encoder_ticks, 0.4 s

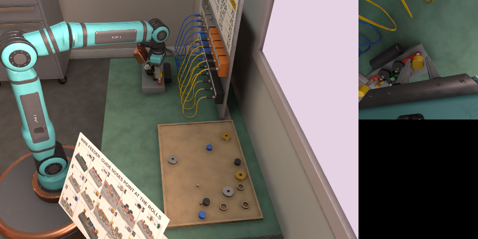R joints -2 0 101 0 79 -139, 653 23 108, 0 0 -100, -63 -78 0, 37. Base. Camera 192 -1101 1018, 32 63 -71, 90 -44 2
2022,2045,3201,2047,2943,468,37,0,0,2048

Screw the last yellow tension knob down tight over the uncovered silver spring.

2021,2045,3202,2047,2942,456,37,0,0,2048
